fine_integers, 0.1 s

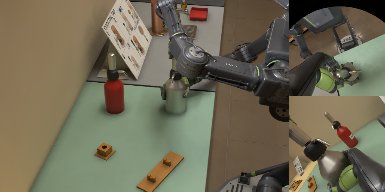R 439 104 89, -12 98 -14, 99 12 1, 66, tips 15 6 124, 21 87 125, 4 86 125, -13 88 122, -27 94 107. L 438 88 260, 29 10 -95, 89 35 30, 29, tips 19 -24 124, 23 -70 125, 6 -67 124, -10 -43 56, -22 -42 51. Base. Camera 25 1679 1226, 27 -77 -57, -95 -31 -2
43932,10450,8914,-12104,-13789,-10651,6572,1524,577,12365,2093,8674,12543,385,8623,12517,-1273,8805,12157,-2745,9423,10736,43815,8813,26041,16536,24288,3718,2922,1910,-2424,12423,2278,-6991,12488,600,-6702,12446,-1006,-4270,5602,-2175,-4174,5079,0,0,0

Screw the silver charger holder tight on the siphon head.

43986,10370,8928,-12119,-13722,-10561,5085,1644,5284,11370,2076,6404,12417,417,7364,12245,-1173,7938,12111,-2721,9027,10872,43832,8853,26072,16525,24305,3855,4487,1513,-1593,12369,2286,-7603,12488,657,-7577,12436,-1007,-4222,5899,-2177,-4015,5436,-1,1,0
